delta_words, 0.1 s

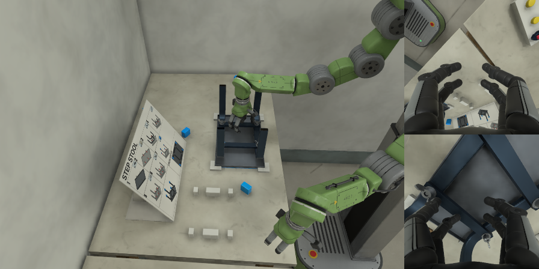R 147 956 1001, 1 100 0, -74 1 -67, 79, tips 19 -64 147, 18 31 147, -18 31 147, -18 -31 147. L 207 871 401, -12 99 12, -72 0 -69, 37, tips 18 26 146, 18 -27 146, -18 -26 146, -18 27 146. Base. Camera 1874, -3 71 70, 100 4 0

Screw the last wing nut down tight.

R right 13 up 1 away 16 tipaway 0 open 2t499499500i500500500m500500500r500500500 L away 1 tipaway 0 close 1t500499500i500500500m500500500r500500500 B500500500
